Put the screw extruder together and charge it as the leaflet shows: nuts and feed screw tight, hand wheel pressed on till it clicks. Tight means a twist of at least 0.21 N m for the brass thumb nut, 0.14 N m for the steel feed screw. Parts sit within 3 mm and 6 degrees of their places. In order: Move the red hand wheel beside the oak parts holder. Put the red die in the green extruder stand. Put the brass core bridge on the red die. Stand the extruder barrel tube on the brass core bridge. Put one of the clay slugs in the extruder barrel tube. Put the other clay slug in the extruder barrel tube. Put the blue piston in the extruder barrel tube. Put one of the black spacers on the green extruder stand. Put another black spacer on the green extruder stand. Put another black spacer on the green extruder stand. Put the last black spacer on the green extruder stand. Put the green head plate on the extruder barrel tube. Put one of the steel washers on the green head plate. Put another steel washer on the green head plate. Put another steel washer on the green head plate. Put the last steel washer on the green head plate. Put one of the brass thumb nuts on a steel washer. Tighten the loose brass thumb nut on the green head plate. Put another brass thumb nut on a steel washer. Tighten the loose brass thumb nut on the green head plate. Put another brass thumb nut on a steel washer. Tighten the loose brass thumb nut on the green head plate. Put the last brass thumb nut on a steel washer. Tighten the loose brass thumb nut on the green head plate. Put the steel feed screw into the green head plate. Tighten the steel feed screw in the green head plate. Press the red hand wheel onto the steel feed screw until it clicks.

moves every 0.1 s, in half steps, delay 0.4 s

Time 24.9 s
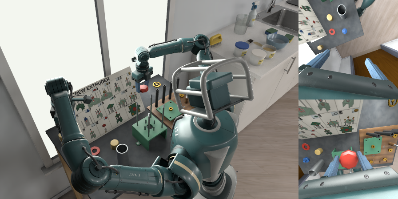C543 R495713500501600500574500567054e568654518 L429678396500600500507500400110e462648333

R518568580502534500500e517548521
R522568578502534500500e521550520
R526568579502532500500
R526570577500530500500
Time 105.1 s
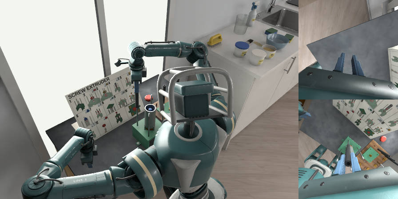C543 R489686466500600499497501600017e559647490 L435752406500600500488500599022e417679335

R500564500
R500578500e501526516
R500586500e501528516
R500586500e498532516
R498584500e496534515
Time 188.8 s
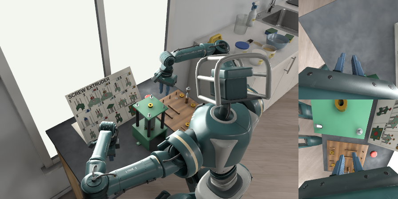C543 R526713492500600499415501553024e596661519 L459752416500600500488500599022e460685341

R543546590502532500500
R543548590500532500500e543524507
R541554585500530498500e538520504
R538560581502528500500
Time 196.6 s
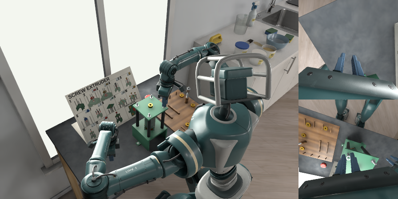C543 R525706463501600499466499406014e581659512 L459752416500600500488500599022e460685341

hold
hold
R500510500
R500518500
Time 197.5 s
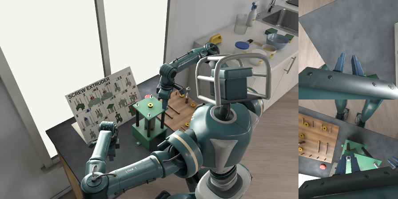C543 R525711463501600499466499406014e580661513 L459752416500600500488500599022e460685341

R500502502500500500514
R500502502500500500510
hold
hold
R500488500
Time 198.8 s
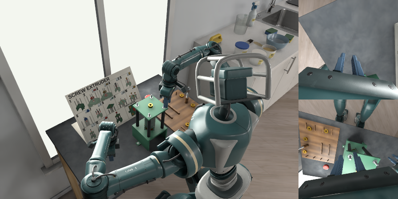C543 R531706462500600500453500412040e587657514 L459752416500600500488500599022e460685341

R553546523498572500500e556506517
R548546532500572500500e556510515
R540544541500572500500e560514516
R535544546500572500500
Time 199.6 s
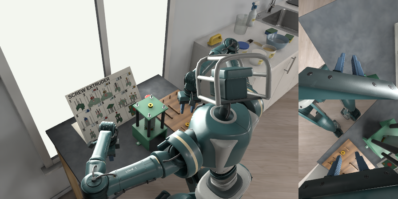C543 R557726470499600500400499498042e612660522 L459752416500600500488500599022e460685341

R515586531500566500500e517536511
R509592520502554500500e494542511
R505590509502534500500e482546511
R502578502500514500500e478540509
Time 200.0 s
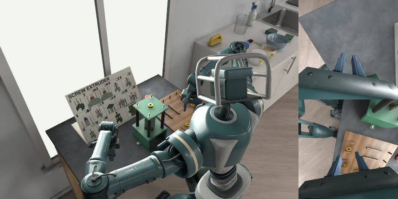C543 R562736479500600500410500544042e621666524 L459752416500600500488500599022e460685341

R500558500500504500500
R500536500
hold
R500502500
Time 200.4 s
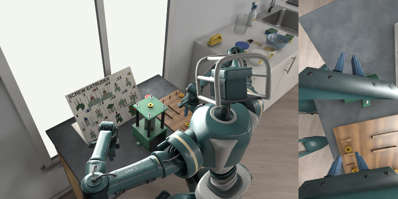C543 R564758484500600500435500576042e620677526 L459752416500600500488500599022e460685341

hold
hold
R498510500
R498522500
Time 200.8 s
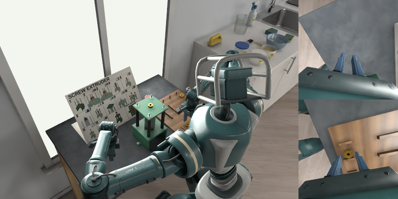C543 R564764484500600500436500577042e618679527 L459752416500600500488500599022e460685341

R498526500
R500522500
R500512498
hold
hold
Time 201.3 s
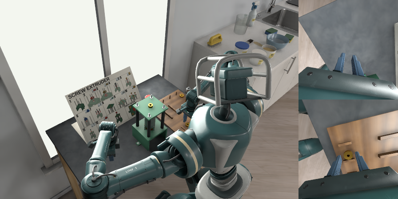C543 R564767484500600500436500576042e617681527 L459752416500600500488500599022e460685341

R500500500500500502460
R500500502500500502460
R500500500500500500463
R500500500
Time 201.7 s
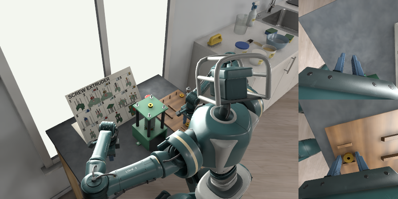C543 R564770484500600500436500577042e616683527 L459752416500600500488500599022e460685341

R500496500
R500476500
R500452500
R500430500
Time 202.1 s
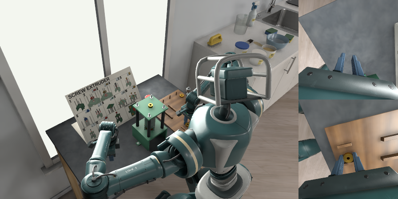C543 R564770484500600500436500577027e616683527 L459752416500600500488500599022e460685341

R500420500
R500428500e520458491
R500448498e511466492
R500472500
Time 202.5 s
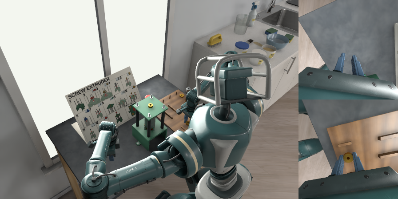C543 R564762484500600500436500577027e620678527 L459752416500600500488500599022e460685341

hold
hold
R500500500
R500496500
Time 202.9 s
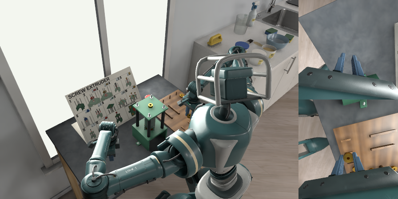C543 R564749484500600500436500576027e623671525 L459752416500600500488500599022e460685341

R500474500
R500446500
R496418499500496500500
R488402496500492500500
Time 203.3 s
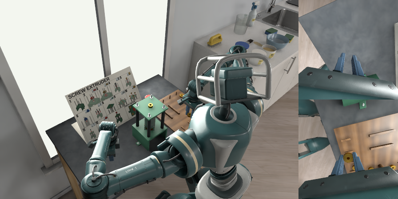C543 R564748484500600500436500576027e623671525 L459752416500600500488500599022e460685341

R471400491500484498500e484448483
R449408488500476498500e458446483
R428424483500470500500
R414440478498466500500
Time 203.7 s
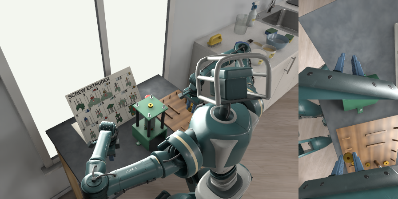C543 R563732483499600500433499574027e626664523 L459752416500600500488500599022e460685341

R408452477498462500500
R408460479500462500500
R412464480500462500500e417484473
R412464478500462502500
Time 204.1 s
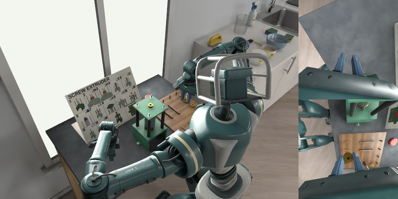C543 R549714480500600500419500558027e613655519 L459752416500600500488500599022e460685341

R412464478502462502500
R412464478502462502500
R408462479500462500500e420496455
R404460479500464500500e420496445
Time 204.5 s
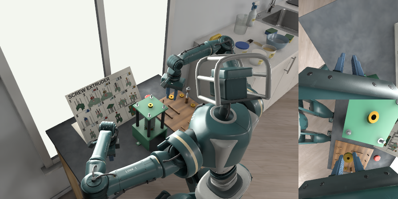C543 R529706475501600499405501532027e594652514 L459752416500600500488500599022e460685341

R402464476500466502500e419500437
R402474476502468502500e420508431
R416506481502474500500e432518441
R439538486500482500500
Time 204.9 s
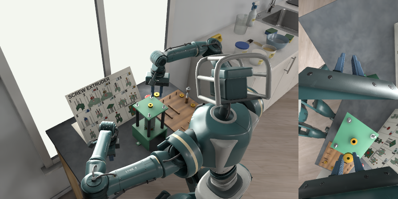C543 R509697471501600499400501504027e575651504 L459752416500600500488500599022e460684341

R466550495500490502500
R490546500
R500528502
hold
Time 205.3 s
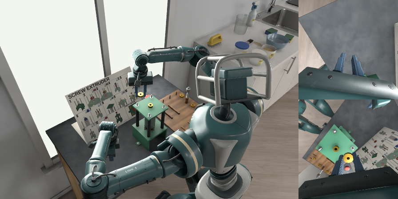C543 R492697466502600499401502485027e563653493 L459752416500600500488500599022e460684341

R500500500
hold
hold
R500502502502500500500
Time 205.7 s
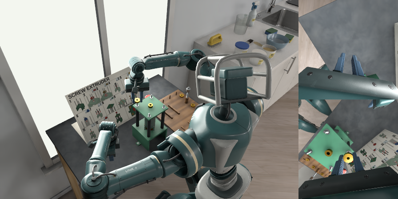C543 R490705466501600499402501483027e559658492 L459752416500600500488500599022e460684341

R500504502
R500508500
R500510498
R500510500
R500508500
hold
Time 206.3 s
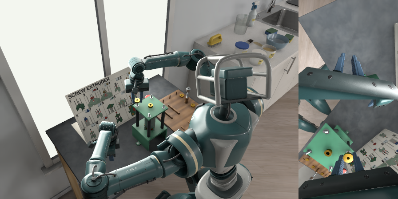C543 R490705466501600500401501483027e559658492 L459752416500600500488500599022e460684341

hold
hold
R500504500
R500510500
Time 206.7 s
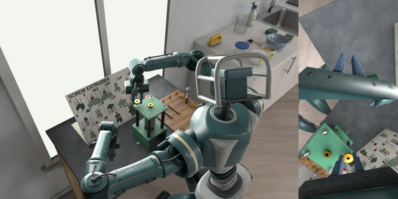C543 R490707466501600500401501483027e559659493 L459752416500600500488500599022e460684341

R500512500
R500510500500506500500
R500506500500542500500e503492496
R500502500500580500500
R500502500500598500500e503484492
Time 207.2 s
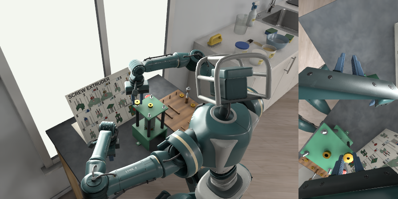C543 R490709466501600500401501483027e559660493 L459752416500600500488500599022e460684341

R500502500500602500500
R500502500500602500500e504482490
R502502500500602500500
R502502500500600500500
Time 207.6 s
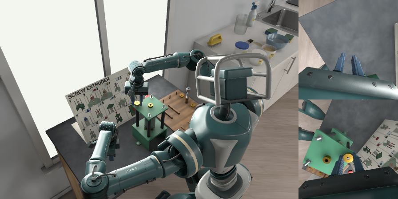C543 R490709466501600500403501523027e560658492 L459752416500600500488500599022e460685341

R502502500500600500500e506480489
R502502500502600500500
R502502500502602500500
R502502500500602500500e504480486
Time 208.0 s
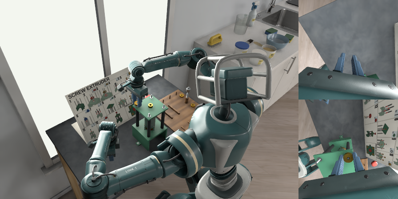C543 R490710466501600499446501584027e560655491 L459752416500600500488500599022e460685341

R502500498500600500500
R502500498502600500500
R502500498502602500500e505480483
R502500498500602502500e504488490
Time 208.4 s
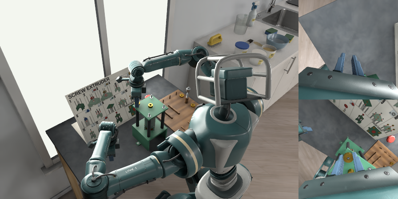C543 R490710466501600499520500598027e561650488 L459752416500600500488500599022e460685341

R502500498500600500500
R502500498500600500500e500500502
R500500498500602500500
R500500498500602500500e502502502
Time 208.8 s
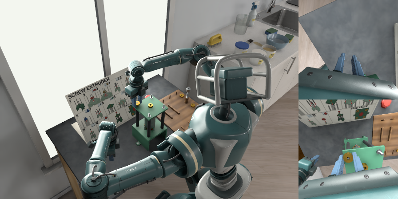C543 R490710466501600500582500557027e562647485 L459752416500600500488500599022e460685341

R500500498500600502500
R500500498500600502500
R500500498500596500500e503482480
R500500498500560500500
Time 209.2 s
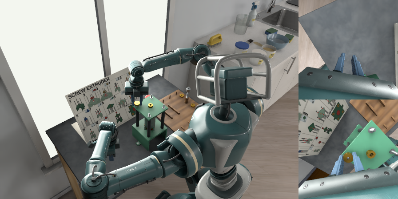C543 R490710466501600500599499484027e562647485 L459752416500600500488500599022e460685341

hold
R500500500500502500500
hold
R500500498500500500514
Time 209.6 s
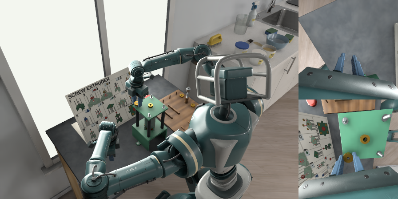C543 R490710466501600499565499424027e562644482 L459752416500600500488500599022e460685341

R500500498500500500511
hold
hold
R500500502502492500500
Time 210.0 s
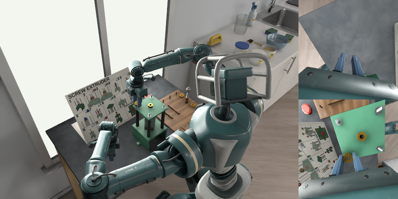C543 R490710466501600499562499422028e562644482 L459752416500600500488500599022e460685341

R500500502500456500500
R500500500500418500500e499514518
R500502502500400500500
R500502500500396500500e497518518
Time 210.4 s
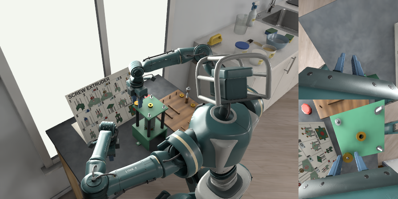C543 R490710466501600500564499423038e562644482 L459752416500600500488500599022e460685341

R500500500500396498500
R500500500500396498500
R500500500500398500500e498518516
R500500500500398500500
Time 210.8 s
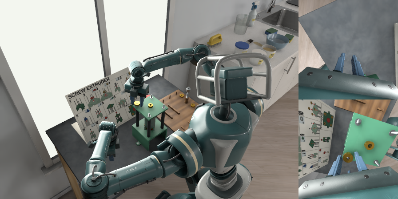C543 R490710466500600500598500482038e562648486 L459752416500600500488500599022e460685341

R500500500500396498500e498516510
R500502500500396498500
R500500500500396500500
R500500500500396500500e496516510
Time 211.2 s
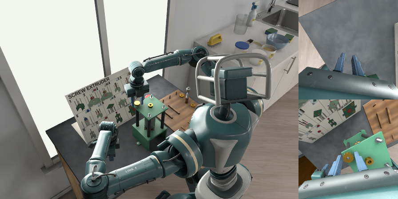C543 R490710466500600500588500548038e561651489 L459752416500600500488500599022e460685341

R500500500500396498500
R500500500500396498500
R500500500500396500500e497516508
R500500500500396500500
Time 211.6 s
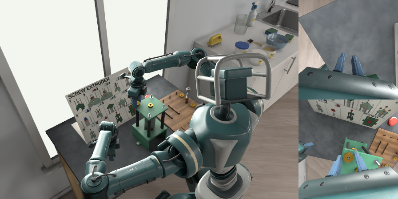C543 R490710466500600500518500598038e560656492 L459752416500600500488500599022e460685341

R500500500500396498500e495512503
R500502500500398498500
R500500500500396500500
R500500500500396500500e497512504
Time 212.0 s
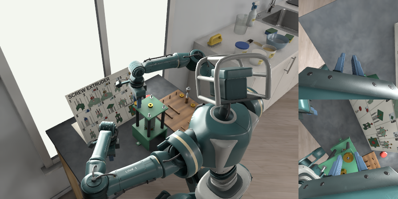C543 R490710466500600500452500588038e559659493 L459752416500600500488500599022e460685341

R500500500500396500500
R500500500500396500500
R500500500500396500500e499510504
R500500500500396500500
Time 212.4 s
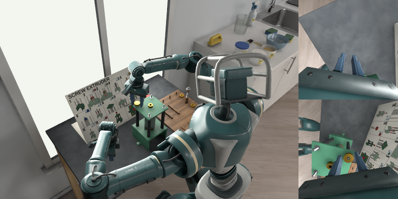C543 R490710466501600500402501518038e558663494 L459752416500600500488500599022e460685341

R500500500500396498500
R500502500500396498500e496508499
R500500500500396500500
R500500500500404500500
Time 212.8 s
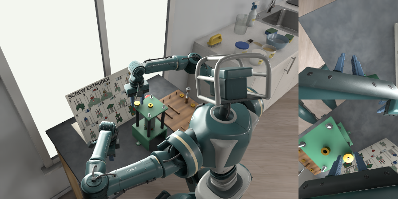C543 R490710466500600500417500443038e558666495 L459752416500600500488500599022e460685341

R500500500500440500500
R500500500500478500500
hold
R500500500500502500462
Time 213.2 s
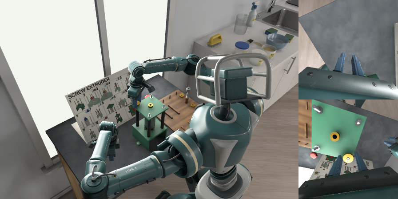C543 R490710466501600500480500402038e557668495 L459752416500600500488500599022e460685341

hold
R500500500500500500500
hold
hold
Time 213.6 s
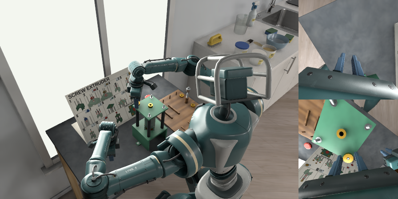C543 R490710466501600500489500401038e557669495 L459752416500600500488500599022e460685341

hold
R500500500500508500500
R500500500500544500500e502490498
R500500500500582500500
R500500500500600500500
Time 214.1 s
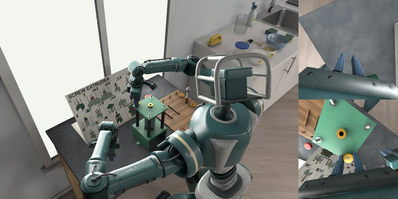C543 R490710466501600500489500401027e557669496 L459752416500600500488500599022e460685341

R500500500500604502500e502488498
R500500500500604502500
R500500500500604500500
R500500500500604500500e503486496
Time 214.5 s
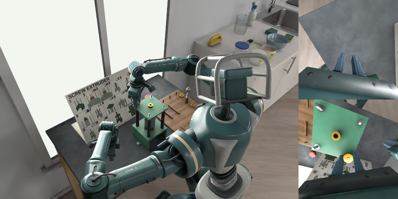C543 R490710466501600500450500413027e557667495 L459752416500600500488500599022e460685341

R500500500500604500500
R500500500502604500500
R500500500502604500500e505484495
R500500500500604502500
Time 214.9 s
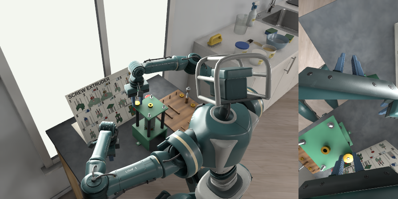C543 R490710466501600499403501475027e558665495 L459752416500600500488500599022e460685341

R500500500500604502500
R500500500500604500500e503482492
R500500500500604500500
R500500500502604500500
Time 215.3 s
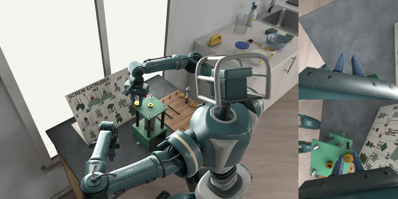C543 R490710466501600500414501551027e559662494 L459752416500600500488500599022e460685341

R502500500502604500500e505482493
R502500500500604502500
R502500500500604500500e506480491
R500500500500604500500
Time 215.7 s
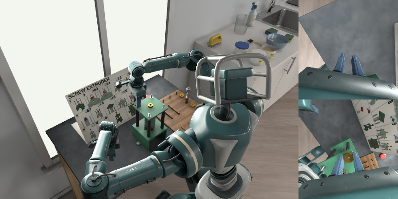C543 R490710466501600499465501594027e559659493 L459752416500600500488500599022e460685341

R500500500500604500500
R500500500500604500500e504478486
R500500500502604500500
R500500500502602500500
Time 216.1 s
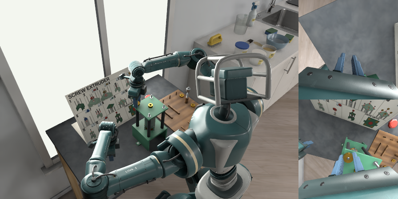C543 R490710466501600499542500591027e560656491 L459752416500600500488500599022e460685341

R500500500500602502500e504480485
R500500500500604502500
R500500500500604500500
R500500500502604500500e503478478
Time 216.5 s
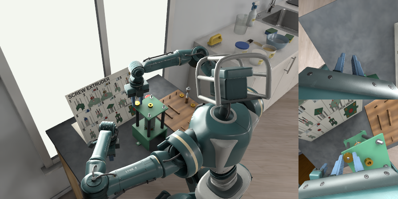C543 R490710466501600500597499525027e561651488 L459752416500600500488500599022e460685341

R500500500502596502500
R500500500500560502500
R500500500500522500500
hold
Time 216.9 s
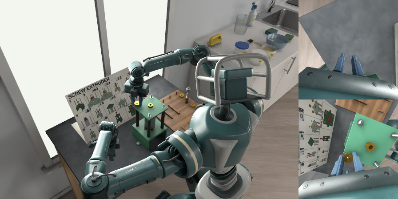C543 R490710466501600499586499450027e562647484 L459752416500600500488500599022e460685341

hold
R500498500500500500515
R500498500500500500511
hold
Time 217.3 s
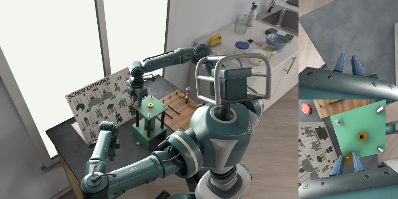C543 R490710466501600500562499422027e562645483 L459752416500600500488500599022e460685341

R500500500
R500500500500492500500
R500502500500456500500
R500502500500418500500e498512514
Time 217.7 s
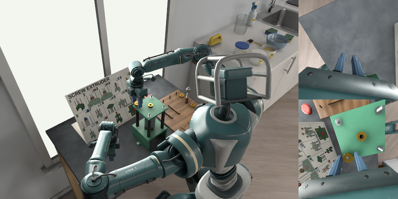C543 R490710466501600499562499422038e562645483 L459752416500600500488500599022e460685341

R500500500500400500500
R500500500500396500500
R500500500500396498500e496520514
R500500500500396498500
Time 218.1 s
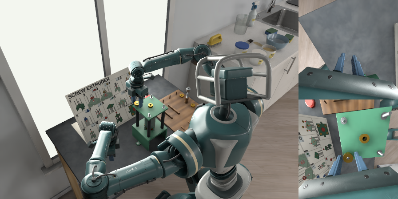C543 R490710466501600499578499438038e562646484 L459752416500600500488500599022e460685341

R500500498500396500500
R500500500500396500500e498516514
R500500502500398500500
R500500500500398500500
